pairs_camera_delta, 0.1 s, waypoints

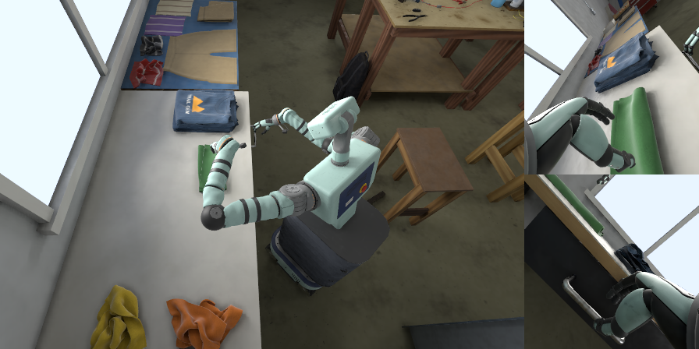R -18 -253 1560, -46 49 74, -88 -20 -42, 36, tips 13 15 105, 18 63 105, 3 64 105. L -195 -86 1215, -5 53 84, 64 67 -38, 60, tips 13 -3 104, 18 -75 106, 3 -76 105. Base. Camera 1932, 6 -53 -85

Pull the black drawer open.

R: position x=-6 y=+5 z=+8 rotation rx=+0.2 ry=+0.3 rz=-0.6 grip=-2 thumb thumb_x=+0 thumb_y=+1 thumb_z=+0 index index_x=+0 index_y=-1 index_z=+0 middle middle_x=+0 middle_y=-1 middle_z=+0 | L: position x=+1 y=+0 z=-1 rotation rx=-0.2 ry=-0.2 rz=-0.5 grip=-1 thumb thumb_x=+0 thumb_y=+0 thumb_z=+0 index index_x=+0 index_y=+0 index_z=+0 middle middle_x=+0 middle_y=+0 middle_z=+0 | base forward=+0 left=+0 turn_left=-0.1
